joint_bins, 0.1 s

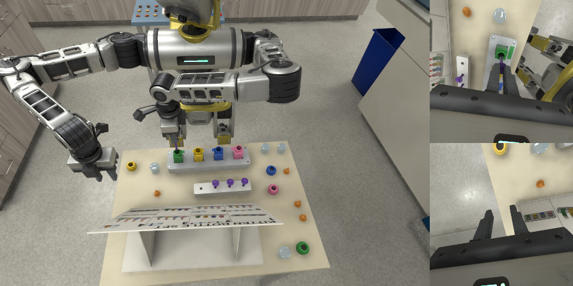R joints 98 65 -98 114 -87 88 -133, 397 -283 985, 0 0 -100, -2 100 0, 34. L joints 108 -2 -98 107 -75 77 18, 273 -83 1007, 0 0 -100, -100 -2 0, 8. Torso joints 431. Base. Camera 747 8 1614, -59 6 -81, 7 100 2

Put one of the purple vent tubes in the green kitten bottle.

128 128 128 128 128 128 128 78 124 127 122 129 123 123 129 0 128 128 128 128
